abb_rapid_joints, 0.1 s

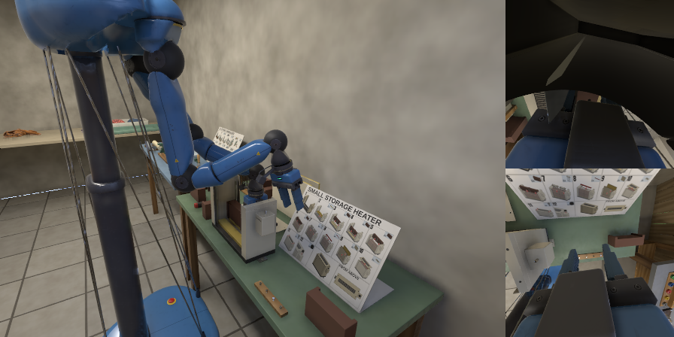R joints 34 0 120 0 -103 -43, 406 -440 307, 24 -17 -96, 13 -97 21, 47. L joints -51 34 38 0 -72 -39, 410 -193 120, 0 1 -100, -100 0 0, 47. Torso joints 813. Base. Camera -129 -1060 708, 49 81 -32, 86 -52 0
T_ROB_R: MoveAbsJ [34.3,-0.2,120.4,-0.3,-103.0,-43.2], vmax, fine, tool0;
T_ROB_R: g_MoveTo 46.8;
T_ROB_L: MoveAbsJ [-51.2,34.3,37.8,-0.3,-72.3,-38.9], vmax, fine, tool0;
T_ROB_L: g_MoveTo 46.8;
Set_torso [813.4];
Set_base [0.0,0.0,0.0];

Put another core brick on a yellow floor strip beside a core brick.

T_ROB_R: MoveAbsJ [34.3,-0.2,120.5,-0.3,-103.0,-43.1], vmax, fine, tool0;
T_ROB_L: MoveAbsJ [-50.5,31.6,46.8,-0.3,-78.6,-38.1], vmax, fine, tool0;
Set_base [-0.1,-0.1,0.0];
